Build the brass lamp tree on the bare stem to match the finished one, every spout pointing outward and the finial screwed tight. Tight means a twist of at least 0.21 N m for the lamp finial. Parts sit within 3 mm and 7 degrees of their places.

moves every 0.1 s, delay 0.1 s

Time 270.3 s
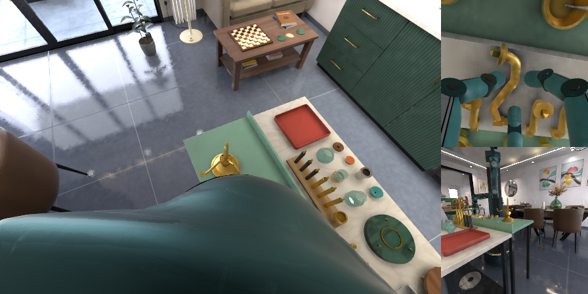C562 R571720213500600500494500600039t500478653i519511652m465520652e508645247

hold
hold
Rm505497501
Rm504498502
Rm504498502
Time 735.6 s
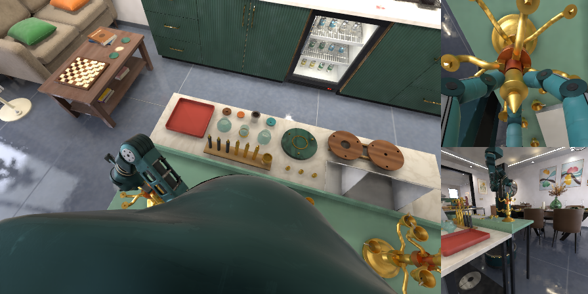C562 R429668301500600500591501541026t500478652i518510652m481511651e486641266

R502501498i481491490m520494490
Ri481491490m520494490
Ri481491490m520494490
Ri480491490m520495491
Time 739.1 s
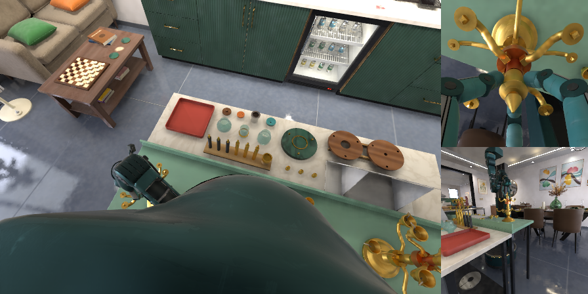C562 R429669301499600500592500460029t500476652i519511653m480512651e490643258

Rt500498500i502501500m498501500
Rt500497500i503502500m497502500
Rm498501500
Ri502501500
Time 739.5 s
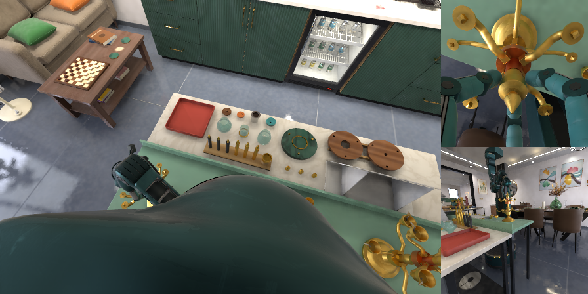C562 R429669301500600500592500460034t500474652i521512653m478513651e491643258

Ri503502500m499501501
R500499500
R500498500500497500500t500499500m498501501
R499498500500492500500
R499499500501486500500
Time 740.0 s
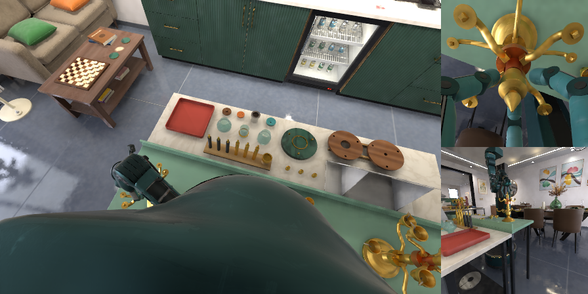C562 R429669301500600500593500463040t500472652i525514653m476514652e490643258

R500500500500483500500
R501500500500481500500
R500500500500480500500
R500499500500480500500
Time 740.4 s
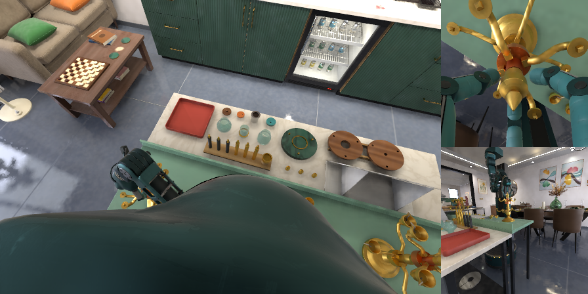C562 R429669301500600500599500487040t500471652i525514653m475514653e490643260

R500499500500479500500
R500500500500479500500
R500500500499480500500
R500500500499480500500
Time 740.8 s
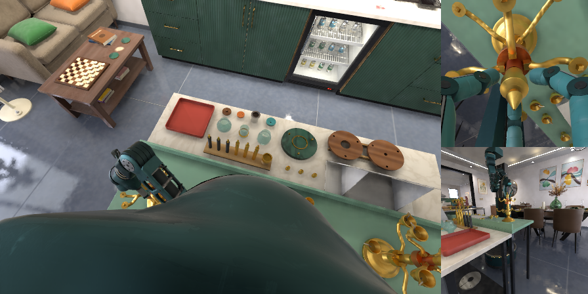C562 R429669301500600500599500517040t500471652i525514653m475514653e488642263

R500500500500480500500
R501500500500481500500
R500500500500482500500
R500500500500484500500
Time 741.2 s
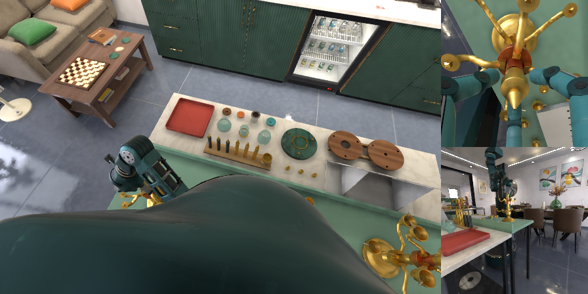C562 R429668301499600500590500543040t500471652i525514653m475514653e486641266

R500500500499487500500
R501500500499491500500
R501500500500494499500
hold
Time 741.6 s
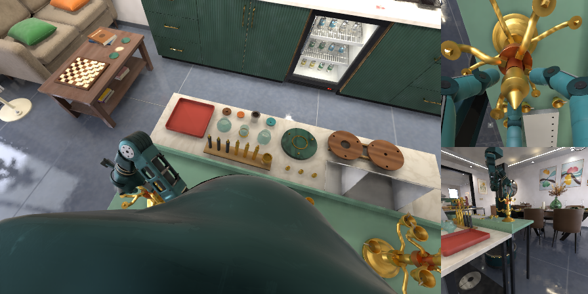C562 R429669301500600500582501558040t500471652i525514653m475514653e484640268

R500499500500499500500
hold
R500500500
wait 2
R500501500
R499502500
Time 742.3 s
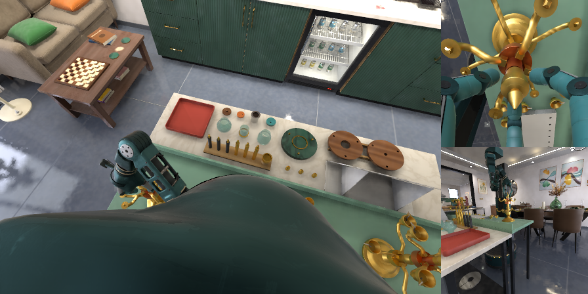C562 R429668301500600500581500559040t500471652i525514653m475514653e484640268

R499502500
R500501500
hold
hold
Rt500504500i495497500m505497500
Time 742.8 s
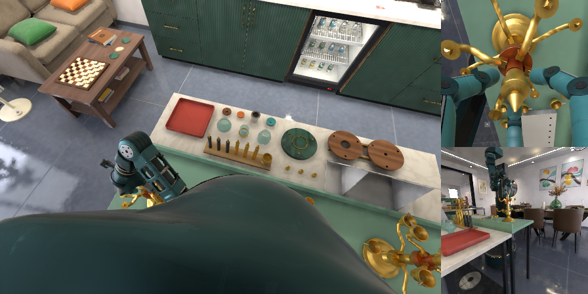C562 R429669301500600500581500559040t500471652i525514653m475514653e484640268

hold
Rt500504500i495497500m505497500
Rt500504501i495497500m505497500
Rt500504501i499500500m505497500
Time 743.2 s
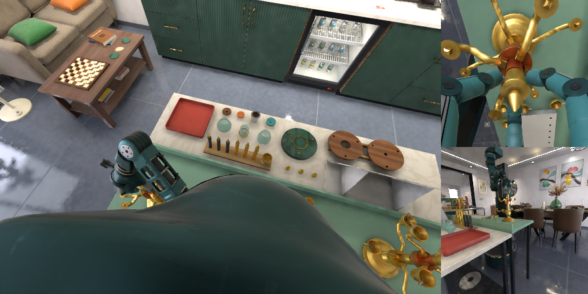C562 R429669301500600500581500559031t500476652i521512653m480511653e484640268

Rt500499500i500500499m502499500
R500501500500504500500t500506497i490494496m508495496
R500501500500510500500t500512494i483490492m514492492
R500500500500517500500t500513495i483490492m515492492
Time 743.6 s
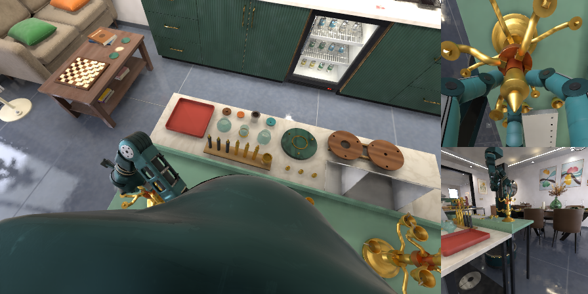C562 R429669301500600500583500556028t500477652i520512653m482510653e484640268

R500500500500523500500
R500500500500527500500t500511495
R501499500500529500500
R501499500500530500500
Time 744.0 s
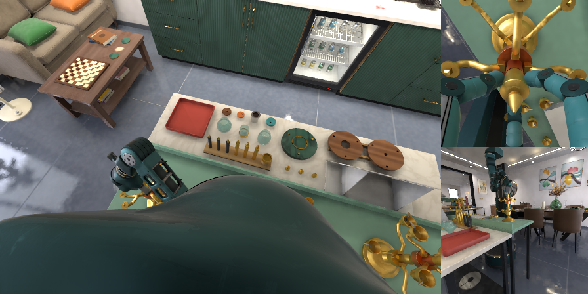C562 R429669301500600499597500526026t500477652i519511653m483510652e487642265

R501500500501530500500t500512495i484490492m515492492
R501500500501529500500t500514494i482489490m517490490
R501499500500527500500t500512495i484490492m515491492
R501499500500525500500
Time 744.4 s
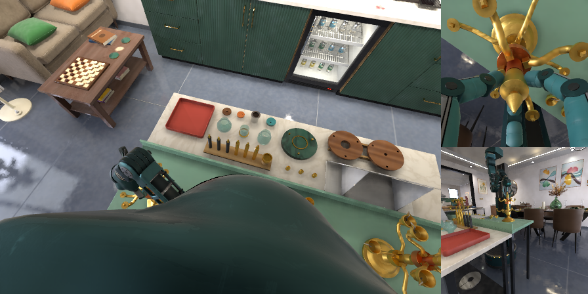C562 R429669301500600500599500484026t500477652i519511652m483510652e490643260

R501499500500522500500t500514494i482489491m517490491
R501499500501515500500t500516493i480488489m519489489
Ri479487488m520489488
R502499500500502500500t500511496i485491493m514492493
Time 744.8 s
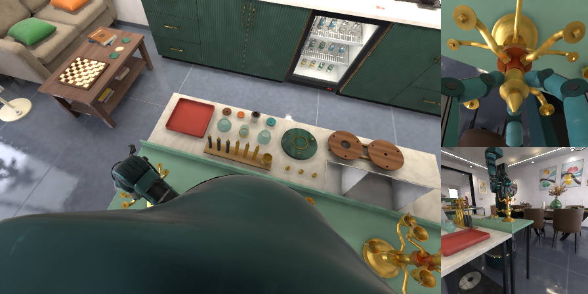C562 R429669301500600500591500459026t500477652i519511652m483510652e491643258

Rt500513494i483490491m516491491
Rt500515493i482489490m518490490
Rt500508497i490494496m509495496
Rt500500501i500500501m501500500
Rt500499500i501500500m499500500
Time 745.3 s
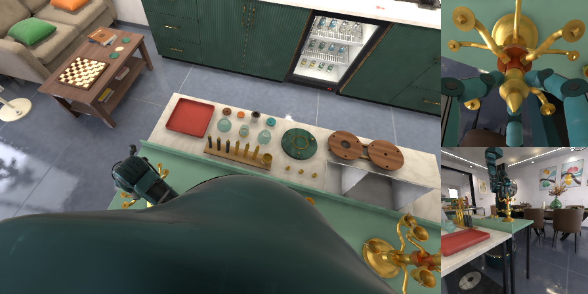C562 R429669301499600500591500458027t500477652i519511653m482510653e491644258

Rt500499500i501501500m499501500
R501500501t500499499i502501499m499501499
Rt500498499i502501499m498501499
Rt500495499i504503499m494504499
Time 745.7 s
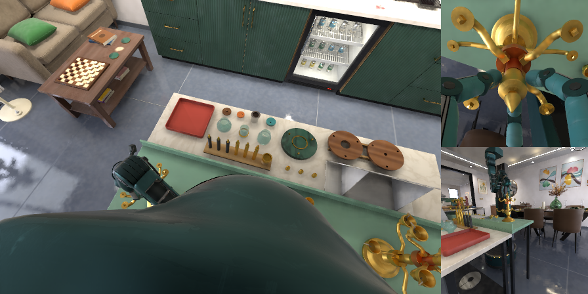C562 R429669301500600500591500458032t500474653i521512653m480511653e491643258

Rt500496500i504502500m494504500
Rt500499500m496502500
hold
R500500499500495500500
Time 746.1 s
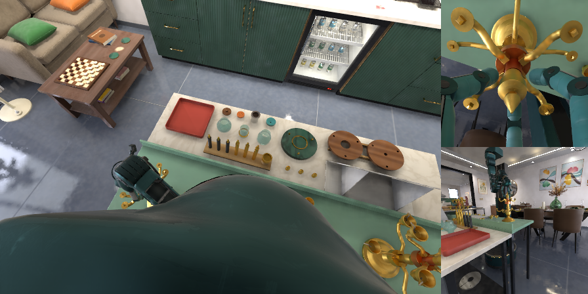C562 R429669301500600500591500458041t500470652i525514652m475515652e491643258

R500500500500486500500
R500500500500477500500
R500500501500471500500
R500500501500467500500
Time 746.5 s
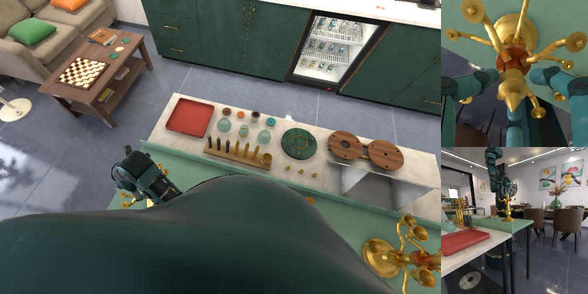C562 R429669301500600500598500480041t500471652i525514652m475515652e490643259

R499500501500465500500
R499500500500465500500
R500500500499466500500
R501500500499469500500
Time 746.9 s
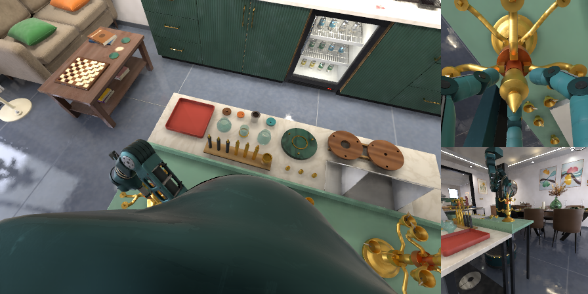C562 R429669301500600500596500529041t500471652i525514652m475515652e487642264

R500500500500473500500
R500500500500481500500
R500500500500491500500
hold
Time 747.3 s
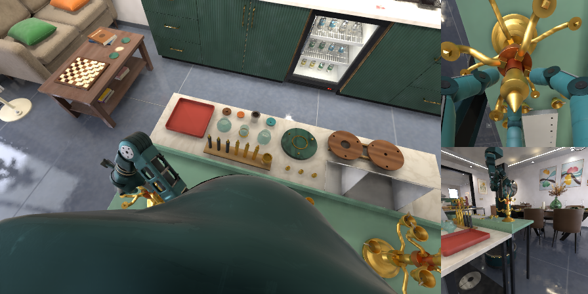C562 R429669301500600500581500559041t500471652i525514652m475515652e484641268

hold
hold
Rt500504500i496498500m503498500
hold
Rt500504500i496498500m503498500
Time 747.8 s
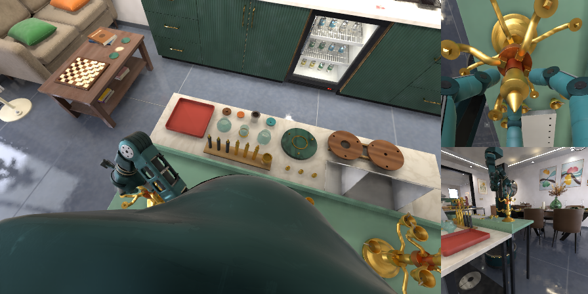C562 R429669301500600500581500559037t500473652i523513652m476514652e484640268

Rt500504500i496498500m503498500
Rt500504500i496498500m503498500
Rt500499500i499500500m503498500
R500500500500504500500m504498501
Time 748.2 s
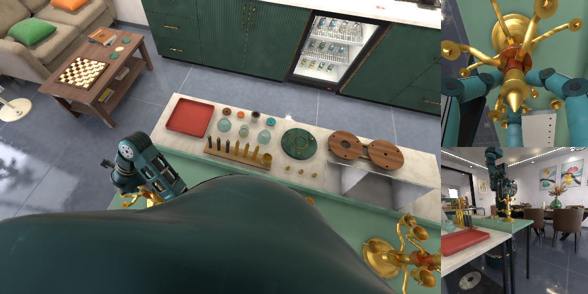C562 R429669301500600500581500559030t500476653i521512653m480511652e484640268

R500500500500510500500
R500500500500517500500t500501499i498499499m501500499
R500500500500523500500t500508498i490494496m508495496
R500500500500526500500t500512495i484491492m514492492
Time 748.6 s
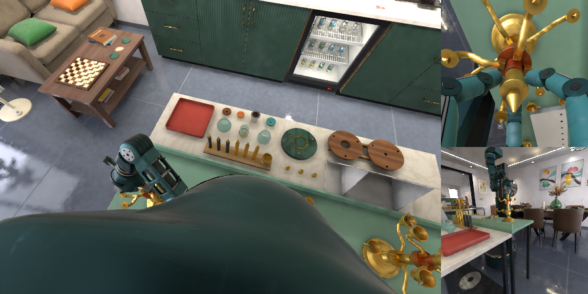C562 R429669301500600500590500544030t500475652i520512653m481511653e485641267

R500499499500529500500
R500499499500530500500t500511496i486492493
R500499500500530500500
R500499500501529500500t500512495i484491492m515491492
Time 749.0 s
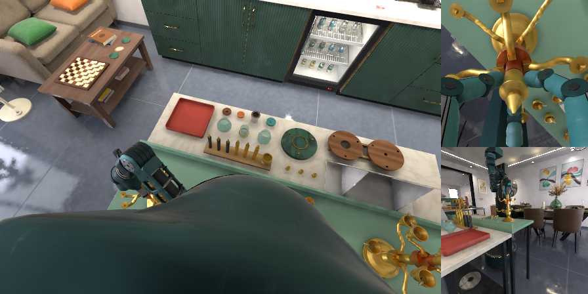C562 R429669301500600499600500505027t500477652i519511652m482510652e488642262

R500499500501528500500
R500499500501525501500
R500499500500521501500
R500499500500515500500
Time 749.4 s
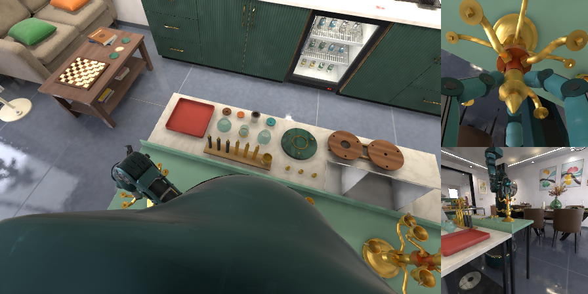C562 R429669301499600500595501467026t500477652i519511652m482510652e490643259

hold
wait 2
Rt500506498i492496497m508495497
Rt500501500i499500500m501500500
Rt500499500i501500500m499500500
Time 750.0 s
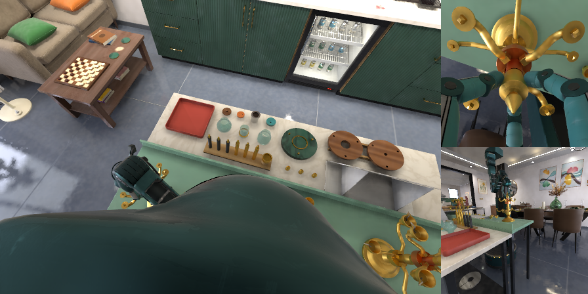C562 R429669301500600500591500459027t500477652i519511652m482510652e491643258

Rt500498500i501501500m499501500
Rt500498499i501501499m499501499
Rt500498499i502501499m498501499
Rt500498500i503502500m497502500
hold
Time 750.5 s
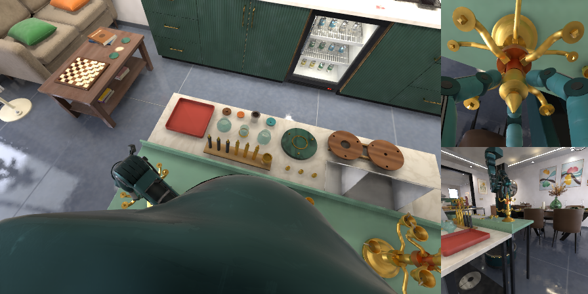C562 R429669301500600500591500459033t500474652i521512652m479512652e490643258

Ri503501500m497502500
Rt500499500i502501500
R500500500500496500500m498501500
R500500500500487500500
R501500500500478500500
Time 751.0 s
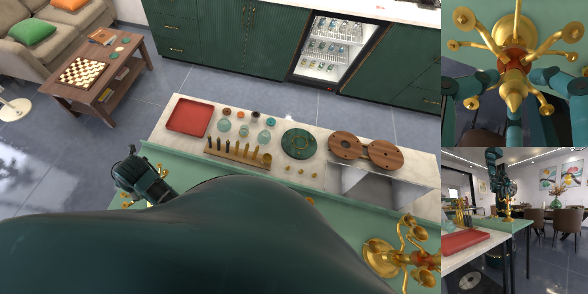C562 R429669301500600500592500460039t500472652i525514652m476514652e490643258

R501500501500471500500
R500499501500467500500
R499499501500465500500
R500500500500464500500
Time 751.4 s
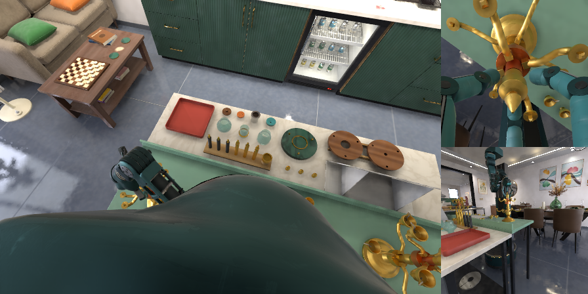C562 R429669301500600500600500497040t500472652i525514652m475514652e489643261

R500500500499465500500
R500500500499469500500
R500499500500473500500
R500500500500481500500
